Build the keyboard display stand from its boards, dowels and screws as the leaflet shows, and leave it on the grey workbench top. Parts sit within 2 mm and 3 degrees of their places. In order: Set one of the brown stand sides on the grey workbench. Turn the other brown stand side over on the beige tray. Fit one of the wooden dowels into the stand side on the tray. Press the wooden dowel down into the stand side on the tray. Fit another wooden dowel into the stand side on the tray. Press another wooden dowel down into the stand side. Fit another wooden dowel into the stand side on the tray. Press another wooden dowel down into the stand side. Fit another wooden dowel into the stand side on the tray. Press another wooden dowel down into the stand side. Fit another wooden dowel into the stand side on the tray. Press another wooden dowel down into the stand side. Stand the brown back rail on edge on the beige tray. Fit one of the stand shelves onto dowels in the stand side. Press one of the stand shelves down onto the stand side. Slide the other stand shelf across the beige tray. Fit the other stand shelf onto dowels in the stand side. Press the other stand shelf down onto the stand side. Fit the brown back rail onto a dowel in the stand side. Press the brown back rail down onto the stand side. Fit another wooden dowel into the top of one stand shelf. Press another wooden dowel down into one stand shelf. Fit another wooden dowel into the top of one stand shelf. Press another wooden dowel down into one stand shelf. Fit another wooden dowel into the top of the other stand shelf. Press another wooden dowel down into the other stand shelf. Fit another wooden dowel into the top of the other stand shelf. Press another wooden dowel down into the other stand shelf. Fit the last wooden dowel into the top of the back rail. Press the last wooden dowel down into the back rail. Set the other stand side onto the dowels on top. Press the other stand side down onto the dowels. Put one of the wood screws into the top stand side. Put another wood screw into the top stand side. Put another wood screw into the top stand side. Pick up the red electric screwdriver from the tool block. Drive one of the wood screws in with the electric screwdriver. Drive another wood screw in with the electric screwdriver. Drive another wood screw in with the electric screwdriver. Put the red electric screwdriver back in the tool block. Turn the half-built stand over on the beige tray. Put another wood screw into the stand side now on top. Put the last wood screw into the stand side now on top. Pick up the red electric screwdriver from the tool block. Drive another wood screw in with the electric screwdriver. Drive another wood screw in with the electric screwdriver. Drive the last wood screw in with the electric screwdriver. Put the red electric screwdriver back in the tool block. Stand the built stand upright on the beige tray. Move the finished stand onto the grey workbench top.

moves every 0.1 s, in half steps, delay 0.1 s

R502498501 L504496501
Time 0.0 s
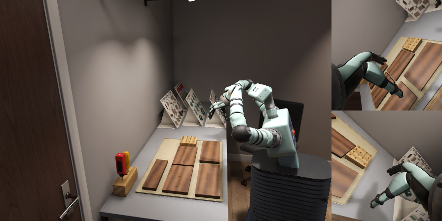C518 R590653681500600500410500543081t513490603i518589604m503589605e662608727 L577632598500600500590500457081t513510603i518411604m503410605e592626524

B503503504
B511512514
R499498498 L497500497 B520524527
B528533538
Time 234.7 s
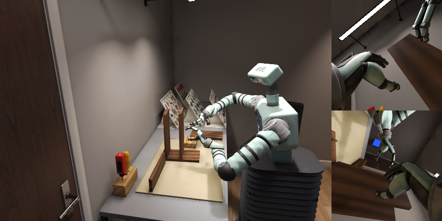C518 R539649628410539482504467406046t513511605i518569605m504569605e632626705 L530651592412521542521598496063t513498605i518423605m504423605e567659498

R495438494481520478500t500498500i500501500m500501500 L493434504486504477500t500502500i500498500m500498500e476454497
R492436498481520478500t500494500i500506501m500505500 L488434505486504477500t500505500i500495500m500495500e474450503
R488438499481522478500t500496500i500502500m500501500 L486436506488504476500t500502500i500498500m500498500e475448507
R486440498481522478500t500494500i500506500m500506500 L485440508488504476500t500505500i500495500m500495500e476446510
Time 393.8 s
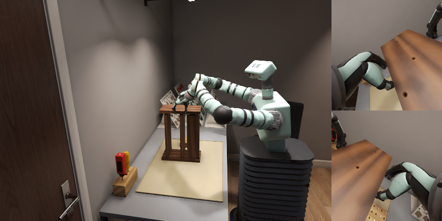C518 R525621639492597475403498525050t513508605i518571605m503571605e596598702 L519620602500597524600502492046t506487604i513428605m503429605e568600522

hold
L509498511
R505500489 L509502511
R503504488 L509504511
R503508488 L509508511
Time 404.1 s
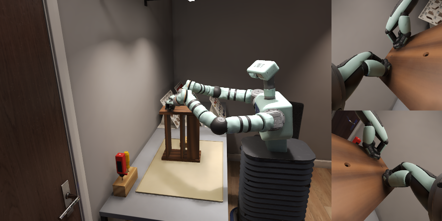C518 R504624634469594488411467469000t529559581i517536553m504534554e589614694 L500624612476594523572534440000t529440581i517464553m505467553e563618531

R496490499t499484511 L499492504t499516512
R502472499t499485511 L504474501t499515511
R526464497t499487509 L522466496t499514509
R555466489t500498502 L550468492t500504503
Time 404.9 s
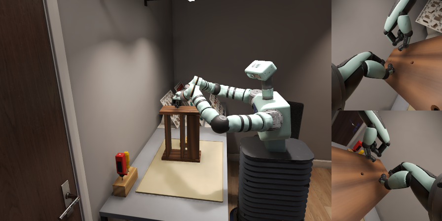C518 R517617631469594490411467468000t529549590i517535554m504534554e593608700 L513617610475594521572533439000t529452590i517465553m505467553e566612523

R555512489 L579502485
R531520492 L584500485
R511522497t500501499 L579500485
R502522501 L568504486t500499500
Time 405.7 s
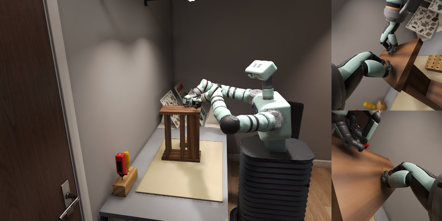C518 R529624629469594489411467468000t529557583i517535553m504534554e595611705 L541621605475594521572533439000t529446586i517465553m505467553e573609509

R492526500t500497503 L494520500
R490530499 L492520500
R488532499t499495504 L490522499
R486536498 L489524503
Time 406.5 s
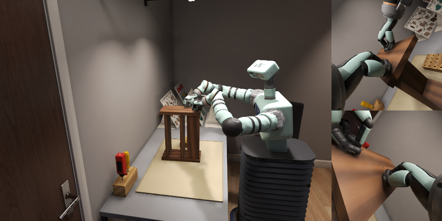C518 R530625629469594488411466468000t529560580i517536553m504534554e596613705 L542624604475594522572534439000t529441581i517464553m505467553e573612509

Rt499490509 L480536505t499507507
Rt499489509 Lt499508508
Rt499488510 Lt499509509
Lt498510509
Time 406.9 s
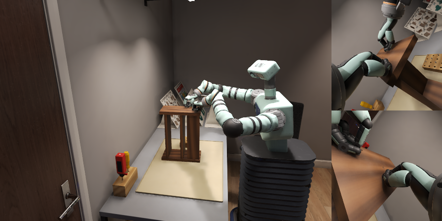C518 R530625629469594488411467469000t528559581i517536553m504534554e595613705 L542625604475594523572534439000t530441581i517464553m505467553e573612508

Rt499487511 Lt498511510
Rt499486511 Lt498512510
Rt499485511 Lt497512511
R485526500t499484512 L482526505t497513511
R490508499t499484512 L486508504t497514511
R492490498t499483512 L489488503t496514511
R496474499t499484511 L494470500
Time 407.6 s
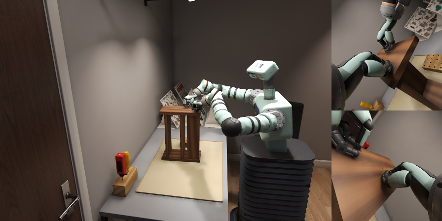C518 R528623629470595489411468468000t529552587i517535553m504534554e595611705 L541623605476595522572532439000t529448588i517465553m505467553e573610509

R491466504t498487508 L485464502t496508506
R474466509t499497502 L464468508t501497498
R454478514t501510494 L444482515t503492494e480514532
R433492516t501513492 L426494518t503491493e476524539
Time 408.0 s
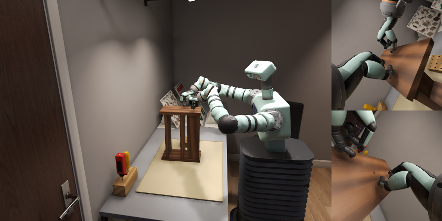C518 R521618630470595490411468468000t528544593i517535553m504534554e594608702 L532618606476595521572532439000t527452590i517465553m505467553e570609514

R420500518t501511493 L413500519
R417502520 L411502518t500497497
R429502517 L414500517t500498499
R449506512 L418498518
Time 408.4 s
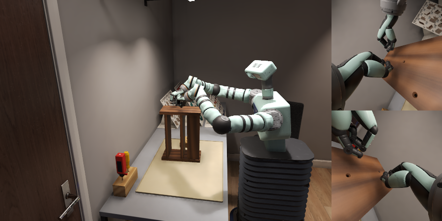C518 R504618634471595489411469468000t529554587i517535553m504534554e589609693 L512618610477595521572531438000t529446586i517465553m505467553e566612523

R470514510t500501499 L424498518
R490522505 L429502515
R499524502 L447510512
R499522502 L473520507
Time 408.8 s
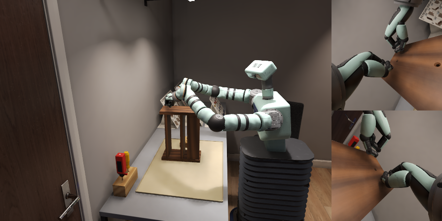C518 R499622635470595490411468468000t529554586i517535553m504534554e588611691 L498618613476595521572532438000t529446586i517465553m505467553e563613532

R500518500 L491524502
R501518498 L499522502
R496522499 L498522501
R494526498 L494522500
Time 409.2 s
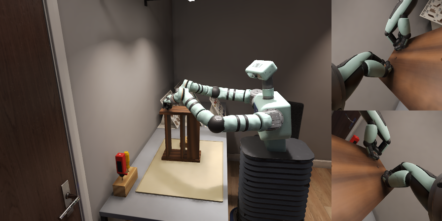C518 R499624636469594489411467468000t529558583i517535553m504534554e588613691 L496623614475594521572533439000t529445585i517465553m505467553e562616534

R492528498t500497503 L492524500
R490530499 L491526502
R488534499t501495504 L489530503t500503502
R486538498t501493506 L487532502t500504503
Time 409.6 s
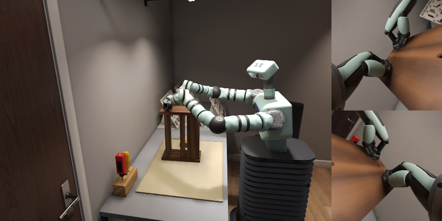C518 R500625636469594488411467468000t528559581i517536553m504534554e588614691 L496624613475594522572533439000t529442582i517464553m505467553e562617534

R486538498 L486536504
R486538498t501492508 L484540504t500506506
Rt501491508 L484540506t500507507
Rt501490509 Lt500508508
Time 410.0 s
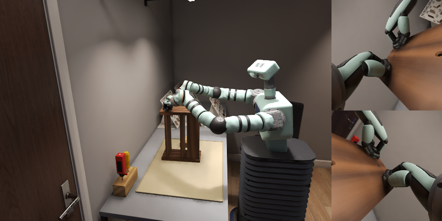C518 R500625636469594488411467469000t529560581i517536553m504534554e588615691 L496625613475594523572534439000t529440581i517464553m505467553e562618534

Rt501489509 Lt500509508
Rt501488509 Lt500510508
Rt501488510 Lt500511509
Rt501487510 Lt500512509
Rt500486511 Lt500512510
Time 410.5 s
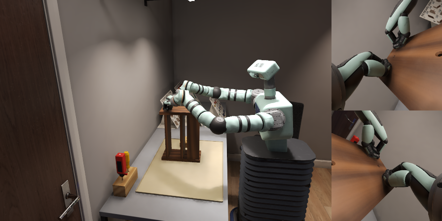C518 R500625636469594488411467469000t529560581i517536553m504534554e588615691 L496625613475594523572534439000t529441581i517464553m505467553e562618534

Rt500485511 Lt500513510
Rt500484512 Lt499514511
Rt501483512 Lt499515511
Rt501482512 L484540504t499515512
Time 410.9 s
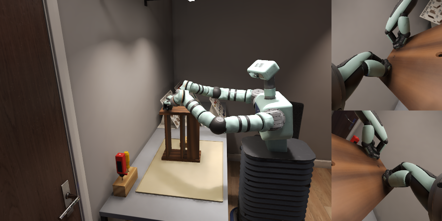C518 R500625636469594488411467469000t528559582i517536553m504534554e588615691 L496625613475594523572534439000t529441581i517464553m505467553e562618534

R486538498t501481513 Lt499516512
R486540498t501480513 Lt499517512
Rt501480513 L484542504
Rt501479513 Lt499518513
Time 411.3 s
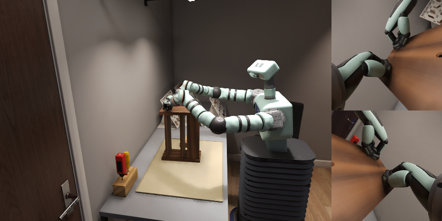C518 R500625636469594487411467469000t528559582i517536553m504534554e588614691 L496625614475594523572534439000t529442582i517464553m505467553e562618534

R486542498t501478514 L482542503t499519513
hold
Rt501478514 Lt499520513
Rt501477514
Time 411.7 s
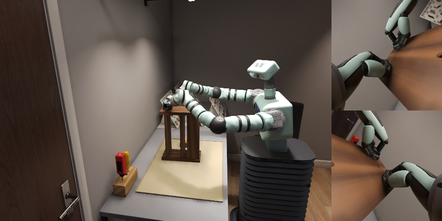C518 R500625635469594487411467469000t528559582i517536553m504534554e588615691 L496624614475594523572534439000t529442582i517464553m505467553e562618534

hold
hold
R490524497t501477513 L489526503
R494506498t501476513 L493508502
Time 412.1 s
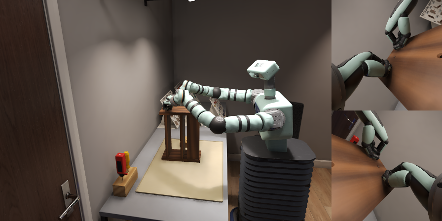C518 R499625635470595488411467469000t528557583i517536553m504534554e588614690 L496624614476594523572533439000t529444583i517465553m505467553e562618534

R499486498 L496488499
R509470498 L506474495t498515509
R533466495t500486507 L529468492t498510505
R555468489t500502500 L551466490t500498499
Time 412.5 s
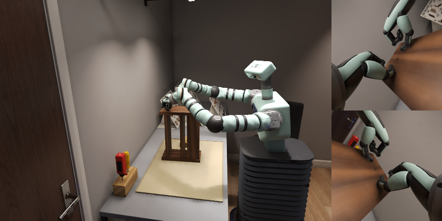C518 R500620635470595489411468468000t529536594i517535553m504534554e589611692 L496620613476595521572532439000t528460594i517465553m505467553e562615533

R573480486t500513494e515486534 L570478487t501488494
R584492485t500515493 L581492486t501486492
R584500483t500511494 L584500485
R582504482t499507496 L582502484
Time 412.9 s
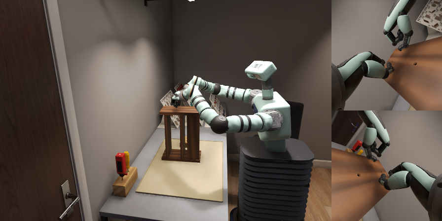C518 R518617631468594490411467468000t529549589i517535553m504534554e593608701 L513617610474594521572533439000t528447587i517465553m505467553e566613523

R568510486t499505497 L584502485
R550514492 L585500485
R528520496 L584500485
R509526498 L579502485
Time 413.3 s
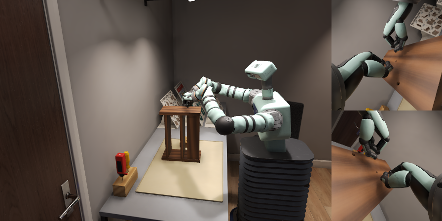C518 R528620629469594490411467468000t529554586i517535553m504534554e595607704 L529617607474594521572534439000t529446586i517465553m505467553e569611516

R500526500t500501499 L560508488
R498522499 L537516494
R498518501 L517522499
R498518501 L506526500
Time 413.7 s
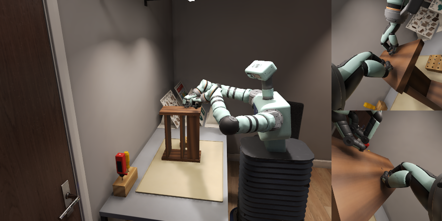C518 R529624629469595489411467468000t529556584i517535553m504534554e595611705 L541621605475594521572533439000t529446586i517465553m505467553e572609510

R496522501 L500524500
R492526500 L494520500
R490528499 L492518500
R490532499 L491522502
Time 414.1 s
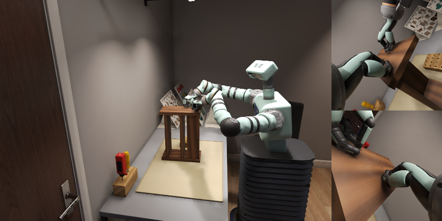C518 R529625629469594488411467468000t529559581i517536553m504534554e595612705 L542624605475594522572533439000t529444584i517465553m505467553e572612509

R487536501t500495505 L489524503
R485538500t500494506 L486528504
R484538499t500493507 L484530504
L482534505
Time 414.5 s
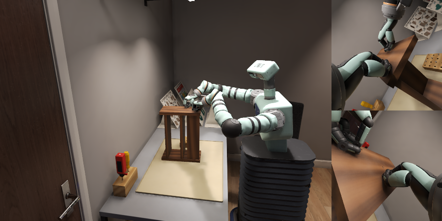C518 R529625629469594488411466469000t529560580i517536553m504534554e596613706 L542625604475594522572534439000t529441582i517464553m505467553e573613509

Rt499492508 L479536507t500505504
Rt499491509 L479540507t500506505
Rt499490509 Lt500507506
Rt499489510 Lt500508508
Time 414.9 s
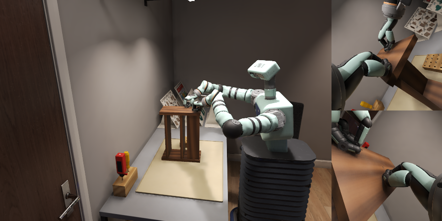C518 R529625629469594488411466469000t529560581i517536553m504534554e596613706 L542625604475594523572534439000t529440580i517464553m505467553e573614509

Rt499488510 Lt499509509
Lt499510509
Rt499487511 Lt499511510
Rt499486511 Lt498511510
R484534499t499485512 L481536509t498512511
R488522499t499484512 L483522508t498513511
R492504500t499483512 L488506505t497513511
R494488500t500483512 L493490504t497513510
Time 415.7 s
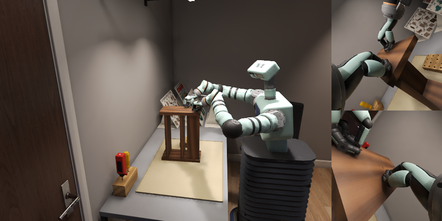C518 R529625629469594488411467469000t528558583i517536553m504534554e595612705 L542625604476594523572534439000t529442582i517464553m505467553e572613509

R500470500t499483511 L498472501t496512509
R506452500 L504452499t497509507
R513434499t500502499 L511434499t501497499
R513422499t501509494 L511424499t502492495
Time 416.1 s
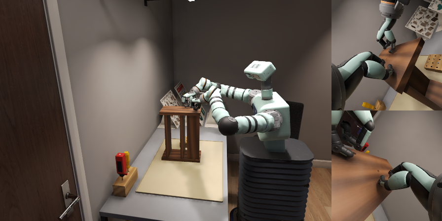C518 R527619629470595489411469468000t528542594i517535554m504534554e595607704 L540619605476595521572532439000t526455593i517465553m505467553e572608510

R506426500t501511493 L506426500t502491493
R500456500t500509494 L502454501t501494495
R498486499t500506496
hold
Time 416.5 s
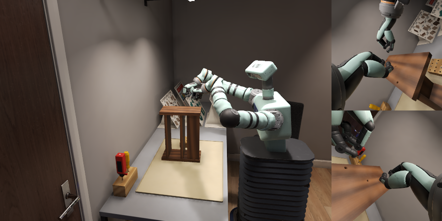C518 R529605629470595490411468468000t529552588i517535554m504534554e596599702 L541605604475595521572532439000t529447587i517465553m505467553e573600513

hold
Rt500501499 L504498501t500499499
L504498501
R503500503
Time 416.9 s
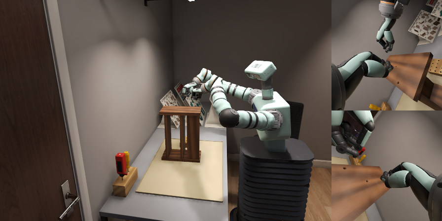C518 R528605629470595490411468468000t529554586i517535554m504534554e596599702 L541605605475595521572532439000t529446586i517465553m505467553e573600513

hold
hold
hold
R502500501
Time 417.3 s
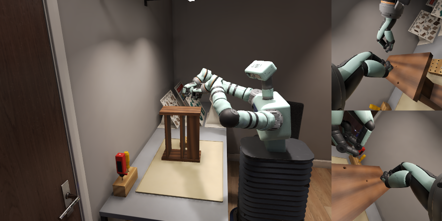C518 R528605629470595490411468468000t529554586i517535554m504534554e596599702 L541605605475595521572532439000t529446586i517465553m505467553e573600513

hold
Rt500499501i500498503
Rt499490509i500496521m500498510
Rt496470518i501509543m500508534
Rt489452518i503541548m500534548
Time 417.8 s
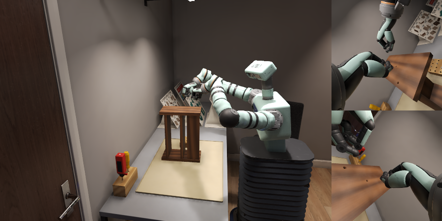C518 R528605629470595490411468468000t529552589i517532559m504533556e596599702 L541605605475595521572532439000t529446586i517465553m505467553e573600513

Rt487452510i505557532m501555540
Rt490466502i502546509m501548519
Rt492479497
Rt495488497i499507498m500511499
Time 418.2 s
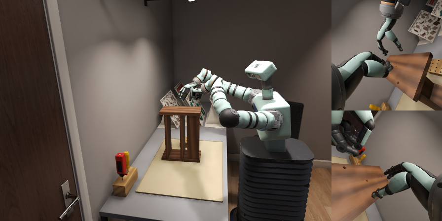C518 R528605629470595490411468468073t517498606i521585606m505583606e596599702 L541605605475595521572532439000t529446586i517465553m505467553e573600513

Ri500503499
hold
R509512519499502498500t500504501i500495501m500496500 L499498498498502499500
R520538554497504495500i500495501 L490498491497504497500
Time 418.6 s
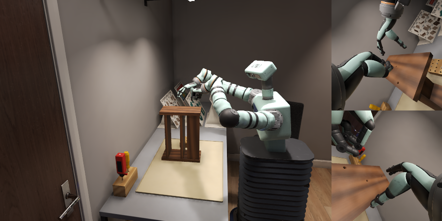C518 R528605629470595490411468468081t513490603i520589604m505590606e596599702 L541605605475595521572532439000t529446586i517465553m505467553e573600513

R524560576498506491500t500508501i500491501m500490500 L485500487495506494500
R523572578499506489500i500495500m500490500 L482500489493506494500
R521578571501506490500t500510500i500492500m500489500 L483500487492506493500
R519582564503508488500t500511500i500490500m500490500 L484500485493506494500
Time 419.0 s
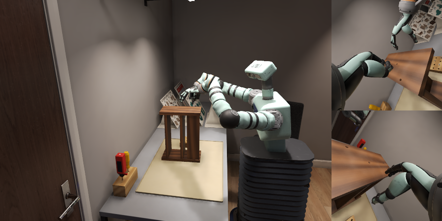C518 R533618643474596489408472472070t513497605i520580606m505580606e603606714 L537606602480596519571528435000t529446586i517465553m505467553e573601512

R519584557504508487500t500511500i500489500m500488500 L482500482493506494500
R516586553505508489500t500511500i500490500m500490500 L482500482493506494500
R515590550505508489500t500511500i500489500m500488500 L482500484493506494500
R513590549506508487500t500510500i500490500m500494500 L481500486493506496500
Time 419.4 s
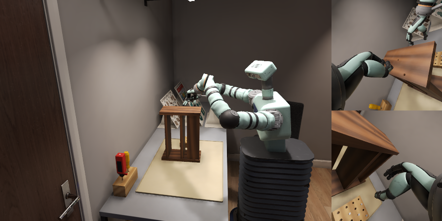C518 R537640658482598494404482478042t513511605i520567606m505566606e613617725 L532606598486598514568520430000t529446586i517465553m505467553e573602512

R513590549506508487500t500510500i500491500m500494500 L483500487493506496500
R511592547503510488500t500509500i500493500m500494500 L484500485493506494500
R511592547503510488500t500504500m500494500 L484498485493504494500
R511590549503510488500t500505499i500496499m500496499 L484498485493504494500
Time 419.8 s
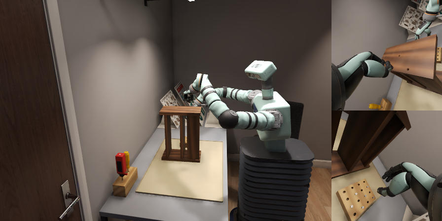C518 R539661669492600497402491484022t513522605i520556606m505557606e618625728 L528607594491599509565513425000t529446586i517465553m505467553e572602513

R512588551503512490500t502519494i499490497m500490496 L482500484493506494500
R512588553503514490500t500501500i500499500m500499500 L482500484493506494500
R509566542502512492500i500502501 L489498488495504496500
R505528518
